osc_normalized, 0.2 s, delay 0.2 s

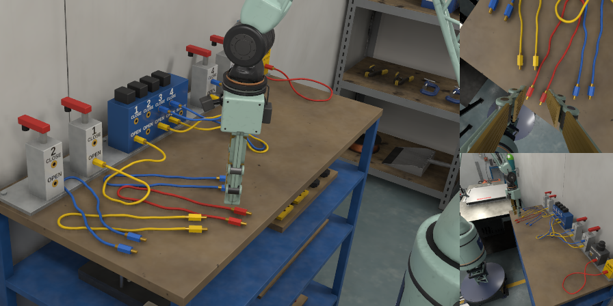R 531 108 89, 1 -1 -100, 51 -86 1, 50. Base. Camera -28 1145 823, 42 -77 -48, -85 -52 9

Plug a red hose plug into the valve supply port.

[-0.008, 0.007, -0.011, 0.002, -0.008, -0.026, 0.43, 0.000, 0.000, 0.000]
